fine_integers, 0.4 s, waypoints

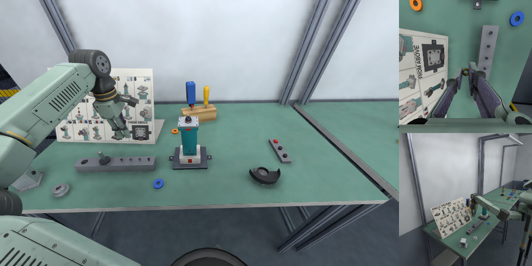R 627 360 137, 6 0 -100, -97 -22 -6, 13. Base. Head 9 39. Camera 241 13 482, 77 12 -63, 15 -99 0
62691,35980,13663,-24224,19397,-799,1302,0,0,0,1486,6794

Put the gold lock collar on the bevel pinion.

62540,22901,22573,-24577,18863,-760,20,-9,-9,-1,1482,6794
